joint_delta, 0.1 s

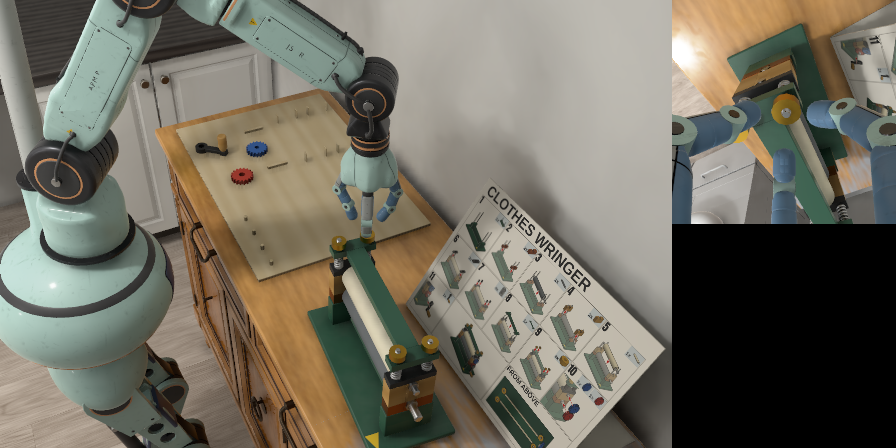R joints 34 20 99 3 57 24, 408 -271 247, 0 0 -100, 50 -86 0, 38, tips 0 -27 147, 24 14 147, -23 14 146. Torso joints 322. Base. Camera -50 -1070 1061, 33 67 -67, 90 -44 1

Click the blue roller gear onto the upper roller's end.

R464475536498487552503t500499500i501500500m498501500 B500500500
